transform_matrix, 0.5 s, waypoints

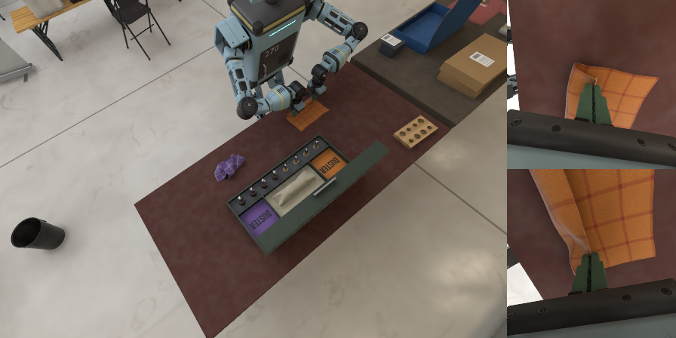R 336 -75 840, 0 0 -100, 100 0 0, 2. L 328 101 841, 0 0 -100, 100 0 0, 2. Base. Camera 1022 -785 2036, -41 21 -89, 60 79 -9
right matrix: 0.001 1.000 -0.004 0.336 1.000 -0.001 0.002 -0.075 0.002 -0.004 -1.000 0.840; gripper: 0.002
left matrix: -0.002 1.000 -0.003 0.328 1.000 0.002 -0.001 0.101 -0.001 -0.003 -1.000 0.841; gripper: 0.002
base: 0.000 0.000 0.000

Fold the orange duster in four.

right matrix: 0.002 1.000 -0.002 0.365 1.000 -0.002 -0.001 -0.073 -0.001 -0.002 -1.000 0.838; gripper: 0.000
left matrix: -0.001 1.000 -0.002 0.357 1.000 0.001 0.004 0.105 0.004 -0.002 -1.000 0.838; gripper: 0.000
